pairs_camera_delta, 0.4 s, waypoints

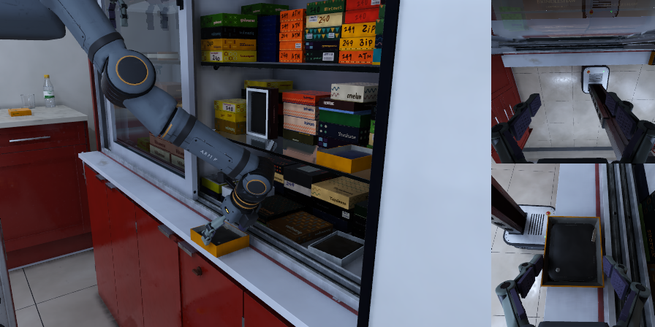R -53 178 990, -35 67 66, 79 -16 59, 98. L -445 -476 1388, 0 96 26, 59 21 -78, 106. Camera 459, 0 -96 -26

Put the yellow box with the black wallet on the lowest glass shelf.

R: position x=-4 y=-79 z=-19 rotation rx=+0.2 ry=+11.1 rz=+3.0 grip=-3 | L: position x=+0 y=+0 z=+0
